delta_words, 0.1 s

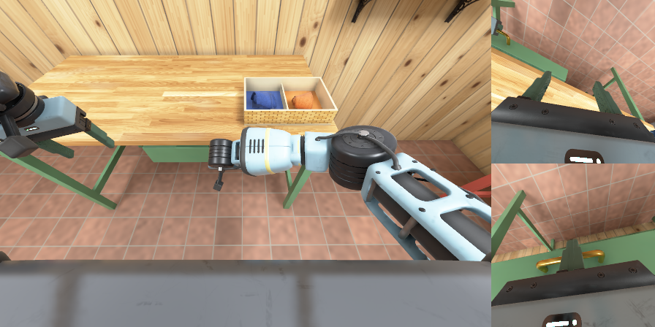R -66 538 362, -1 91 42, -100 0 0, 0. L -367 291 250, -1 98 21, -95 5 -30, 80. Base. Head 0 55. Camera 1245, 0 82 57, 100 0 0

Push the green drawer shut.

R away 4 tipaway 0 open 1 L right 0 B500500500
